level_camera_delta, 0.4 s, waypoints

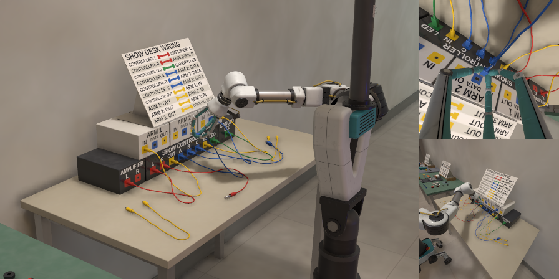R -47 802 2196, -51 80 31, -52 0 -85, 7, tips 0 -22 198, 1 2 198, -6 1 200. Base. Camera 940, 0 35 94, 100 -1 0

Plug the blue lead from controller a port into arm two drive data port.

R490500507500499500519t500519495i476485487m529485485 B500500500
